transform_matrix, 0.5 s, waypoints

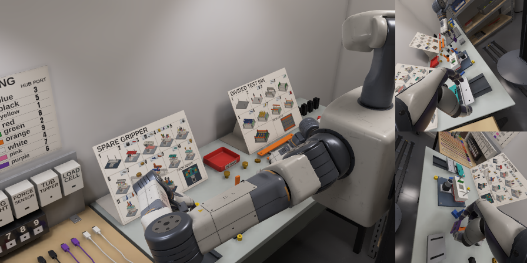R 404 -174 108, 0 -1 -100, 56 83 -1, 19, tips 15 23 124, 15 68 125, 7 45 63, -10 42 57, -21 41 51. L 415 296 169, 0 0 -100, -9 100 0, 65, tips 15 -7 125, 24 -87 126, 7 -86 126, -10 -40 66, -21 -39 59. Base. Camera -325 947 1059, 63 -60 -50, -69 -72 0
right matrix: -0.830 0.558 0.003 0.404 0.558 0.830 -0.011 -0.174 -0.009 -0.008 -1.000 0.108; gripper: 0.019; thumb: 0.015 0.023 0.124; index: 0.015 0.068 0.125; middle: 0.007 0.045 0.063; ring: -0.010 0.042 0.057; little: -0.021 0.041 0.051
left matrix: -0.996 -0.086 -0.003 0.415 -0.086 0.996 0.002 0.296 0.002 0.002 -1.000 0.169; gripper: 0.065; thumb: 0.015 -0.007 0.125; index: 0.024 -0.087 0.126; middle: 0.007 -0.086 0.126; ring: -0.010 -0.040 0.066; little: -0.021 -0.039 0.059
base: 0.000 0.000 0.000

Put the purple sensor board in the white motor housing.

right matrix: -0.979 -0.204 -0.003 0.431 -0.204 0.979 -0.004 -0.117 0.004 -0.003 -1.000 0.138; gripper: 0.003; thumb: 0.016 0.039 0.120; index: 0.017 0.051 0.121; middle: 0.007 0.044 0.064; ring: -0.010 0.043 0.056; little: -0.021 0.040 0.052
left matrix: -0.996 -0.086 -0.002 0.415 -0.086 0.996 0.001 0.296 0.002 0.001 -1.000 0.169; index: 0.024 -0.086 0.126; middle: 0.007 -0.087 0.126; little: -0.021 -0.039 0.058
